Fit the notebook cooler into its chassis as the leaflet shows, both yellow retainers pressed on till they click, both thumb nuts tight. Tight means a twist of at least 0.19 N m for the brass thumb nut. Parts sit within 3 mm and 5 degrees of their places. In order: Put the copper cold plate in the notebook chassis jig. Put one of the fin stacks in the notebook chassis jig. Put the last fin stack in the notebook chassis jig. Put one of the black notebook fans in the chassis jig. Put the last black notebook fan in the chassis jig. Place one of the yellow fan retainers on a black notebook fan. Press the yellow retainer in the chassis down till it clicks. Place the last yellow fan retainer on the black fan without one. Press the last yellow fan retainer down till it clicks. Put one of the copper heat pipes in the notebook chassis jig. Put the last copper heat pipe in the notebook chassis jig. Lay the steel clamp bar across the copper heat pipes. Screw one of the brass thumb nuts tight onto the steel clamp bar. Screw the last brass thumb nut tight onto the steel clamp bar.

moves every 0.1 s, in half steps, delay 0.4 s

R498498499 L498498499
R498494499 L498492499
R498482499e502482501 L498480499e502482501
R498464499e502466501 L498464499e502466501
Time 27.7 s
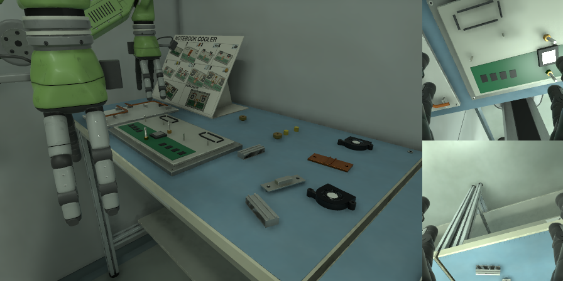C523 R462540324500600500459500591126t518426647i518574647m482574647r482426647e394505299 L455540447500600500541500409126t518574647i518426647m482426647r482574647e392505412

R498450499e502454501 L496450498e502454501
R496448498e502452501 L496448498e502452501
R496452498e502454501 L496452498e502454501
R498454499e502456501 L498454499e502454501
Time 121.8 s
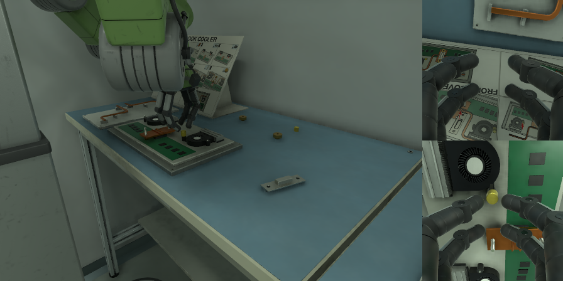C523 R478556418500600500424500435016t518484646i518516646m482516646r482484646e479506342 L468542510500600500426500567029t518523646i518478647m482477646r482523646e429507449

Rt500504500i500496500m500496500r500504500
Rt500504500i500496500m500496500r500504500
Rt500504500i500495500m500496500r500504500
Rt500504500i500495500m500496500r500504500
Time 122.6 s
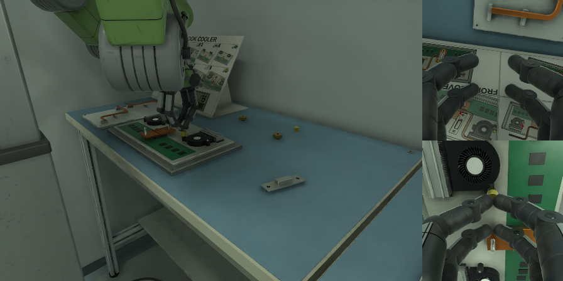C523 R478556418500600500424500435000t518494647i518508647m482507646r482492646e479506342 L468542510500600500426500567029t518523646i518478647m482477646r482523646e429507449

R499510497t500507497i500490496m500491496r500509496
R499514497499498502500
R499516497
Rt500508497m500491496r500509496
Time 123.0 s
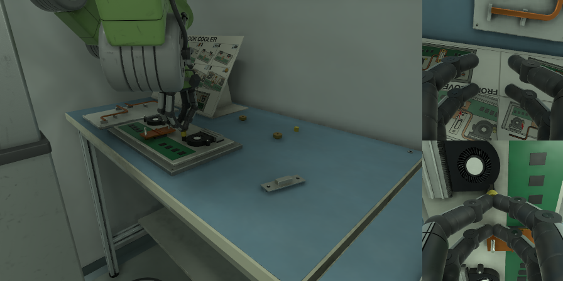C523 R478556418501600500424501435000t518495647i518506647m482506647r482494647e479506341 L468542510500600500426500567029t518523646i518478647m482477646r482523646e429507449

Rt500509496i500489496m500490495r500511495
R499512497i500488495m500488494r500512494
R499504497t500511495i500487495m500487494r500513494
R499500497t500508496i500489496m500490495r500511495
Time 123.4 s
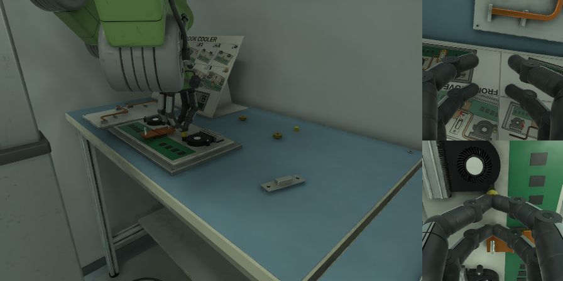C523 R478557418500600500425500434000t519494647i518506646m482506646r482494646e479506342 L468542510500600500426500567029t518523646i518478647m482477646r482523646e429507449

R499496497t500500498i500499498m500499498r500501498
R499496497t500490499i500509500m500510500r500491500
Rt500487500i500513500m500513500r500487500
R499502497i500512501m500512501
R499510497
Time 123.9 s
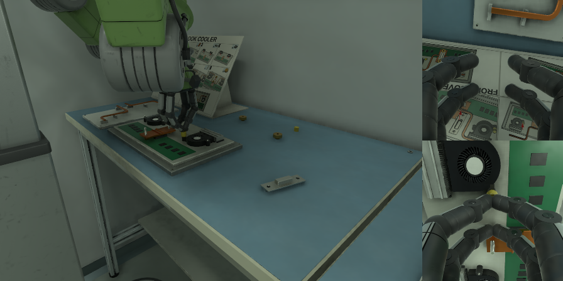C523 R478557418500600499425500434000t519494647i518506646m482505646r482494646e479506342 L468543510500600500426500567029t518523646i518478647m482477646r482523646e429507449

R501516498
R501518498
R498512499
hold
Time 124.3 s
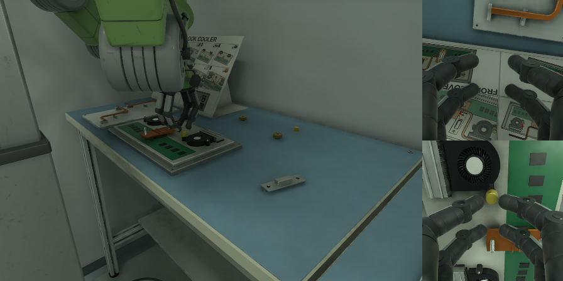C523 R478557418500600500425500434017t519483646i518516646m482516646r482484646e479506342 L468542510500600500426500567029t518523646i518478647m482477646r482523646e429507449

R499502497
hold
hold
hold
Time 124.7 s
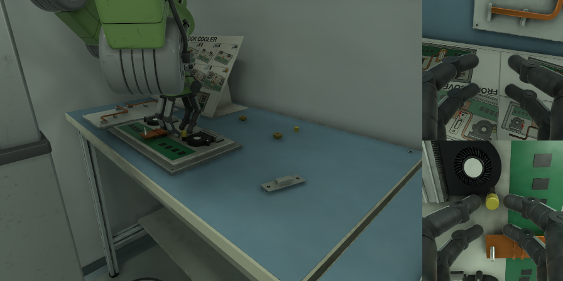C523 R478560418500600500425500434022t519481646i518519646m482519647r482481646e479507341 L468542510500600500426500567029t518523646i518478647m482477646r482523646e429507449

Rt500505500i500496500m500495500r500504500
hold
R499498497t500505500i500496500m500495500r500504500
Rt500505500i500496500m500495500r500504500
Rt500501500i500496500m500495500r500504500
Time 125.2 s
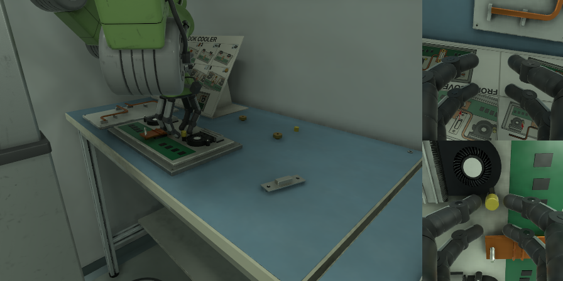C523 R478560418500600500425500434022t518481646i518519646m482519647r482481646e479507341 L468542510500600500426500567029t518523646i518478647m482477646r482523646e429507449

Rt500499500i500496500m500495500r500504500
Ri500501500m500495500r500504500
Ri500501500m500495500r500504500
Rt500501500m500495500r500504500
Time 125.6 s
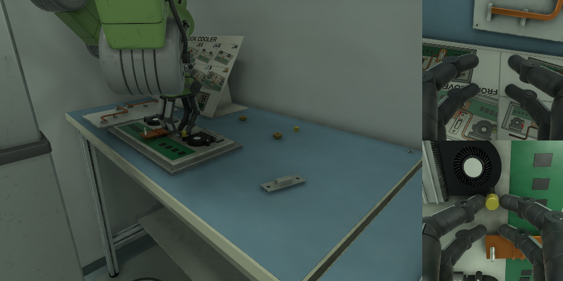C523 R478560418500600500425500434012t518486647i518514646m482513647r482486646e479507341 L468542510500600500426500567029t518523646i518478647m482477646r482523646e429507449

Rr500505500
Rr500505500
R499496497t500503499i500496499m500496498r500503499
R499494497t500506497i500492497m500491496r500507496
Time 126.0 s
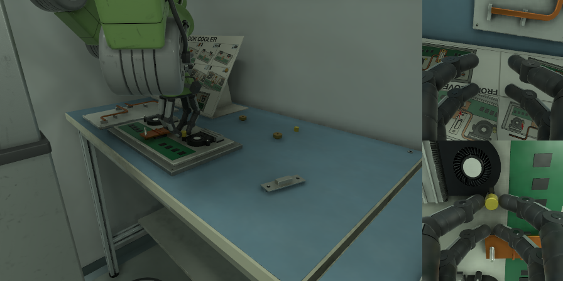C523 R478560418500600500425500434013t518485647i518514647m482507647r482490646e479507341 L468542510500600500426500567029t518523646i518478647m482477646r482523646e429507449

R499492497t500505498i500493498m500493497r500505497
R501492498t500506498m500493497
Rt500506498i500493497m500492496r500507497
R498494499t500507498i500491497m500491496r500508497
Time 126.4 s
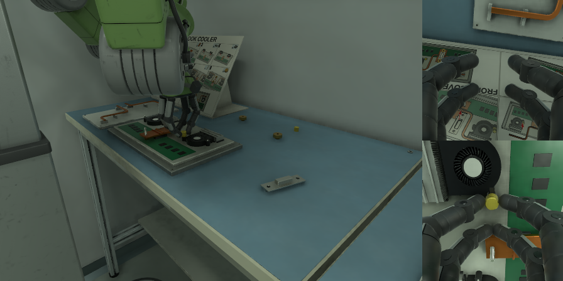C523 R478560418500600500425500434012t518486647i518514647m482506647r482493647e479507341 L468542510500600500426500567029t518523646i518478647m482477646r482523646e429507449

Rt500507497i500489495m500489495r500510495
Rt500508497i500488495m500488495r500511495
Rt500509496i500487494m500487494r500512494
Ri500486494r500513494
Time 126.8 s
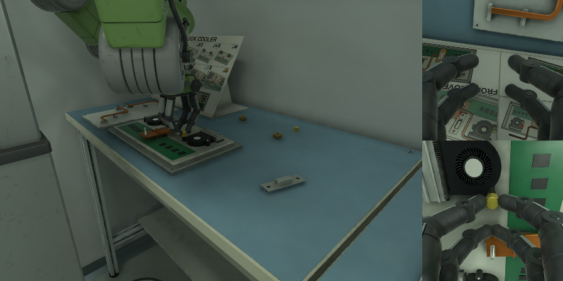C523 R479559418500600500425500434010t518487647i518513647m482505646r482493646e479507341 L468542510500600500426500567029t518523646i518478647m482477646r482523646e429507449

Rt500505498i500493497m500493497r500507497
Rt500499500i500501500m500501500r500500501
Rr500499500
Rt500498500i500502500m500502500r500498500
Rt500498500i500502500m500502500
Rt500497500i500503500m500503500r500497500
Rt500494500i500506500m500511500r500491500
Rt500497500i500504500m500511500r500491500
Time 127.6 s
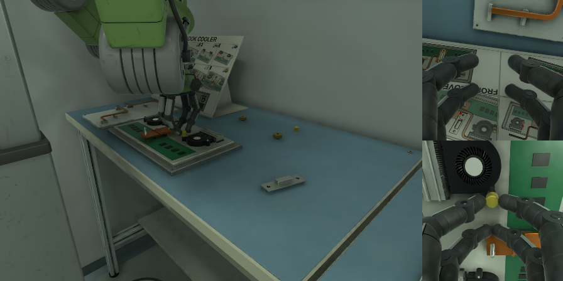C523 R478559418500600500425500434012t519486647i518514647m482506647r482492647e479507341 L468542510500600500426500567029t518523646i518478647m482477646r482523646e429507449

Ri500502500
Rm500505500
R499496497
R499488497r500499500
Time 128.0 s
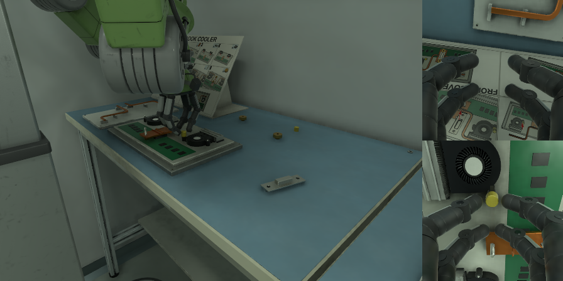C523 R478558418500600500425500434021t519481647i518518647m482512647r482486646e479507341 L468542510500600500426500567029t518523646i518478647m482477646r482523646e429507449

R504476500
R510466502
R529466508t500498500i500502500m500502500r500498500
R557476518
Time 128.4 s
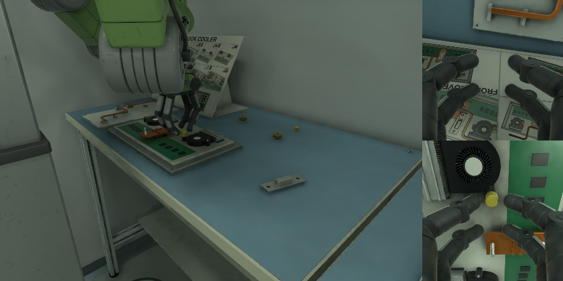C523 R478558418500600500425500434022t519481647i518519647m482519647r482482647e479507341 L468542510500600500426500567029t518523646i518478647m482477646r482523646e429507449

R582486527
R599494532
R605498535
R606502537
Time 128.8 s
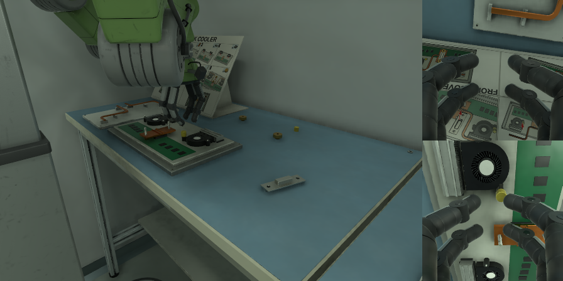C523 R483552419500600500425500434024t519480647i518520647m482520647r482480647e479505343 L468542510500600500426500567029t518523646i518478647m482477646r482523646e429507449

R607504535
R607504535
R607502535
R607502535
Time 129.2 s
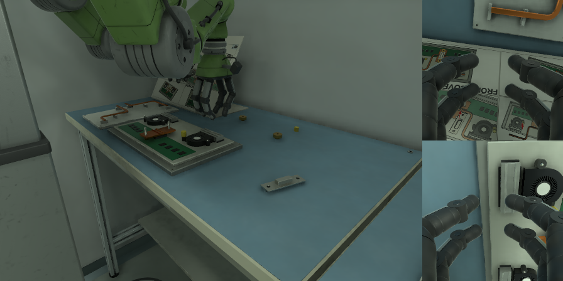C523 R504551427499600500425499434026t519479647i518521647m482521647r482479647e480504354 L468542510500600500426500567029t518523646i518478647m482477646r482523646e429507449

R606502537
R606504537
R605506535
R597508533
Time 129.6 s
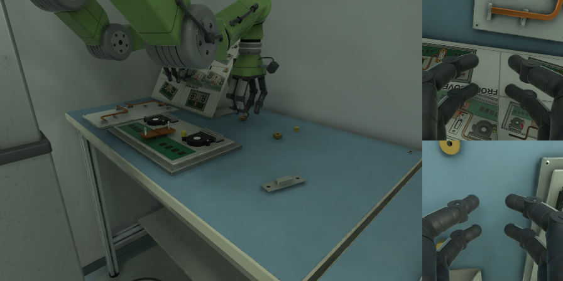C523 R527552435499600499425499434026t519479647i518521647m482521647r482479647e488502367 L468542510500600500426500567029t518523646i518478647m482477646r482523646e429507449

R579512528
R559516519
R535520511
R514520504
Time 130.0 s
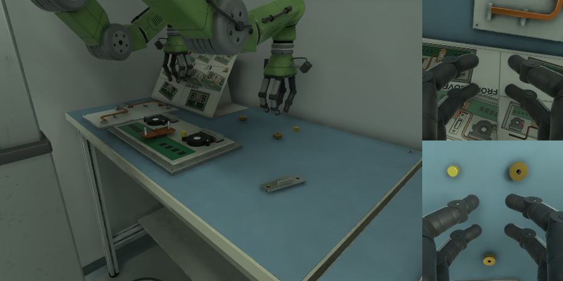C523 R547553442499600499425498434026t519479647i518521647m482521647r482479647e501498381 L468542510500600500426500567029t518523646i518478647m482477646r482523646e429507449

R500514500
R496506498
hold
hold
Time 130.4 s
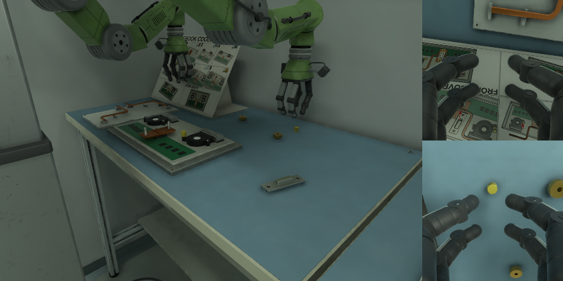C523 R561557447499600499425499434026t519479647i518521647m482521647r482479647e511494388 L468543510500600500426500567029t518523646i518478647m482477646r482523646e429507449

hold
R498504499
R498512499
R497522497
R497530497
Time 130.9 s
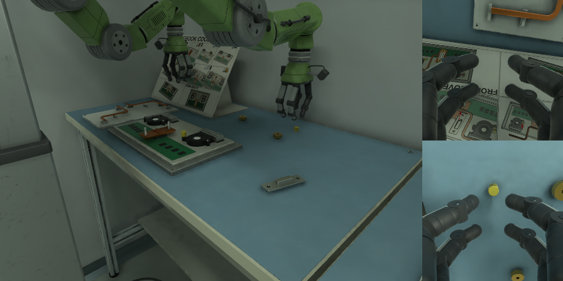C523 R561559447500600500425500434026t519479647i518521647m482521647r482479647e511495388 L468542510500600500426500567029t518523646i518478647m482477646r482523646e429507449

R497532497
R499526497
R499518497
R501510498
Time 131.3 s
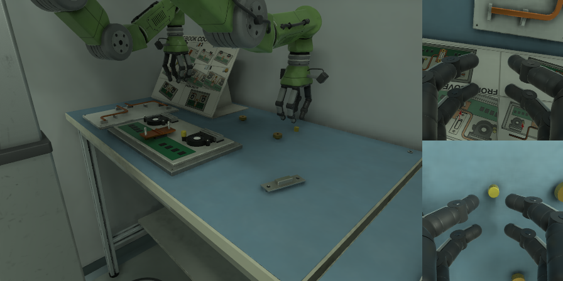C523 R561561447500600500425500434026t519479647i518521647m482521647r482479647e511496388 L468542510500600500426500567029t518523646i518478647m482477646r482523646e429507449

hold
R499500497
Rt500504500i500497500m500497500r500503500
Rt500506500i500494500m500495500r500505500
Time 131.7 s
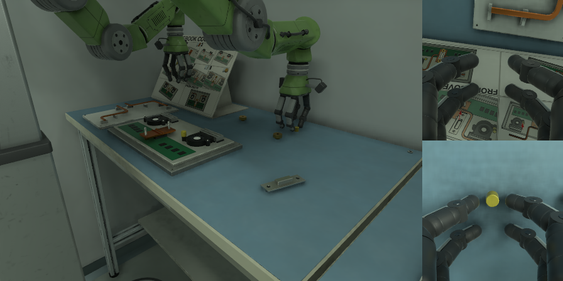C523 R560567446500600500425499434026t519479647i518521647m482521647r482479647e511497388 L468542510500600500426500567029t518523646i518478647m482477646r482523646e429507449

R498498499m500495500
R498492499t500506500i500494500m500495500r500505500
R499484497t500506500i500494500m500495500r500505500
R499468497t500506500i500494500m500495500r500505500
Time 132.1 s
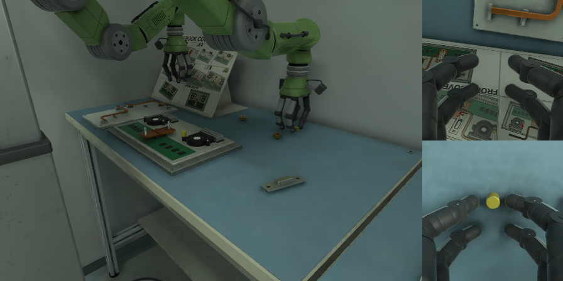C523 R561568446500600500425500434025t519480647i518521647m482520647r482480647e511497388 L468542510500600500426500567029t518523646i518478647m482477646r482523646e429507449

R499454497t500501500i500499500m500494500r500505500
R499444497t500500499i500499499m500494500r500505500
R499442497500500500500m500494500r500505500
R499454497m500494500r500505500
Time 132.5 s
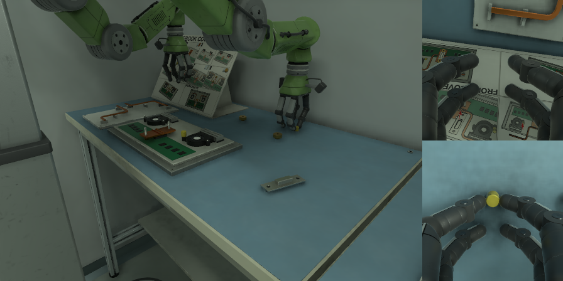C523 R561567447500600500425500434012t519487647i518515647m482514647r482485647e510497388 L468543510500600500426500567029t518523646i518478647m482477646r482523646e429507449

R501470498t500503499i500496499m500498499r500501499
R501486498t500506498i500491497m500494497r500506497
R498494499t500507497i500490496m500493496r500507496
hold
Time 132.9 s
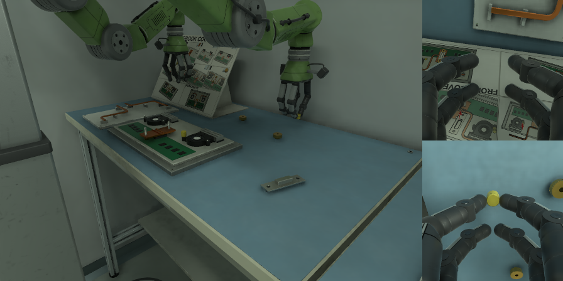C523 R560556446500600500425500434012t519487647i518515647m482508647r482491647e510495387 L468542510500600500426500567029t518523646i518478647m482477646r482523646e429507449

hold
Rt500507498i500491497r500507497 B499501500
Rm500493497 B494504500
B485511500
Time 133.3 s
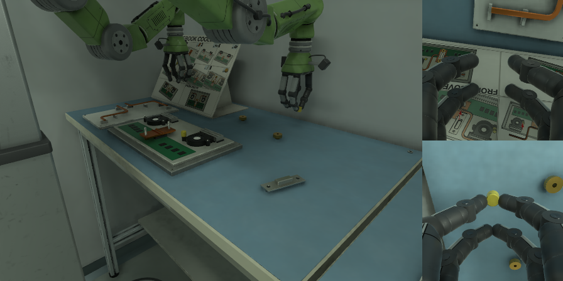C523 R561552447500600500425500434009t519488647i518513647m482506646r482493646e510494388 L468543510500600500426500567029t518523646i518478647m482477646r482523646e429507449

Rt500507497i500490496 B475519500
Ri500489496m500492496r500508497 B465526500
B457531500
B452535500
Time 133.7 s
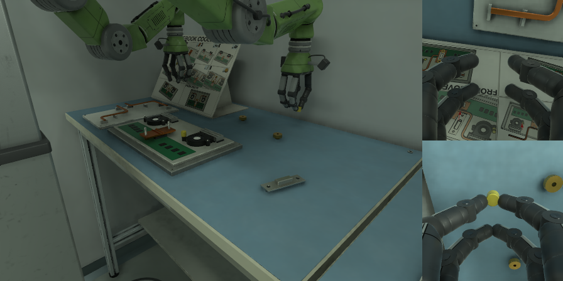C523 R560552447500600500425500434009t519488647i518513647m482505646r482493646e509494388 L467543510500600500426500567029t518523646i518478647m482477646r482523646e428507449

Rt500507497 B449538500
Ri500488495m500492496r500509496 B448539500
Rt500508497m500491496 B450537500
B455533500
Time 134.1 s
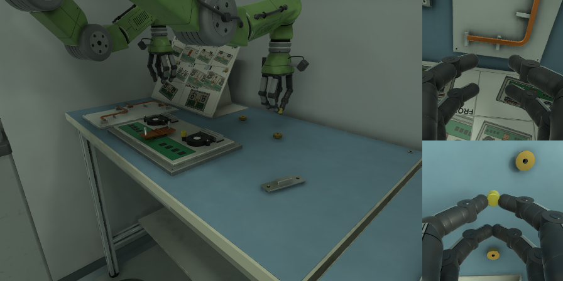C523 R543552445500600500425500434009t519489647i518513647m482505646r482493646e492494386 L450542509500600500426500567029t518523646i518478647m482477646r482523646e410507447

B461528500
Ri500488495r500510495 B470522500
Ri500487495m500490495 B479516500
Rt500509496 B489508500
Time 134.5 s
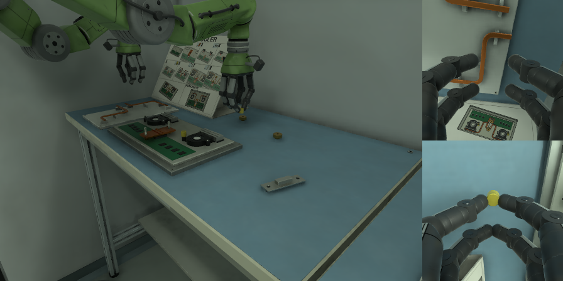C523 R515552443500600500425500434009t519489647i518513647m482505646r482493646e465494384 L422542507501600500426500567029t518523646i518478647m482477646r482523646e384507445

hold
Rm500489495r500511495
Ri500486495
hold
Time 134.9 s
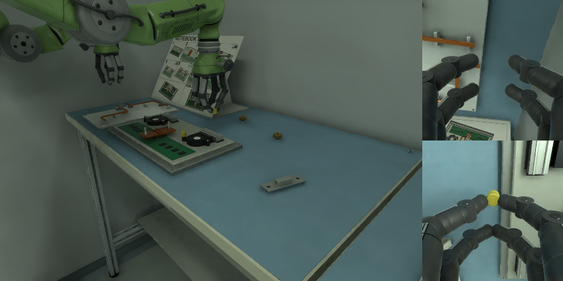C523 R497551442500600500425500434009t519489647i518513647m482505646r482494646e448493383 L404542505501600500426501567029t518523646i518478647m482477646r482523646e367507444

Rt500510496i500486494
hold
hold
hold
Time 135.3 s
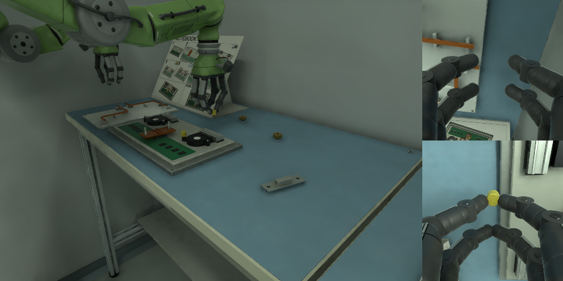C523 R498552442500600500425500434008t519489647i518513647m482505646r482494646e447493383 L405543506500600500426500567029t518523646i518478647m482477646r482523646e366507444

hold
R491500500
R476498505
R454496511
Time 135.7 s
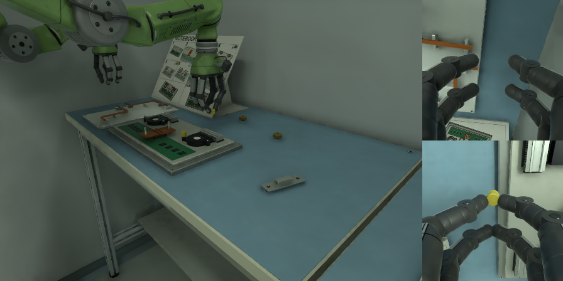C523 R497552442500600500425500434008t519489647i518513647m482505646r482494646e447494383 L404542505501600500426500567029t518523646i518478647m482477646r482523646e366507444

R435496515
R414498522
R406498527
R403500528
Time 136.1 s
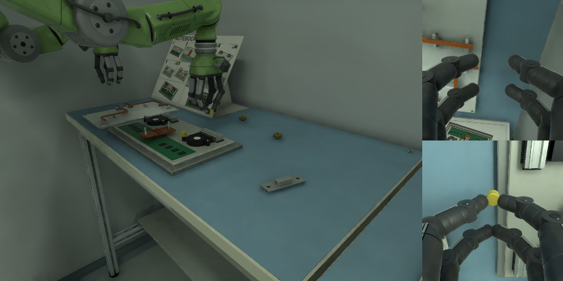C523 R495552443500600500425500434008t519489647i518513647m482505646r482494646e446494383 L405543506500600500426500567029t518523646i518478647m482477646r482523646e366507444

R403500528
R401500527
R404500526
R411502525
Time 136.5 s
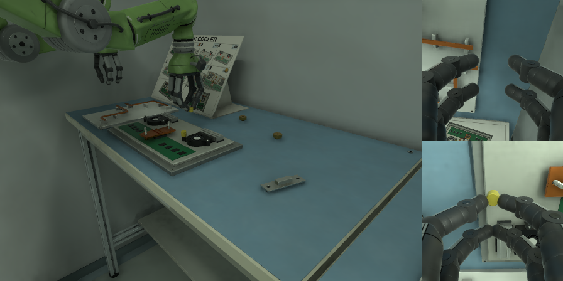C523 R478551447501600500425500434008t519489647i518513647m482505646r482494646e438497382 L404542505500600500426500567029t518523646i518478647m482477646r482523646e366507444

R421506520
R441510516 L499498497
R458514510
R479516504
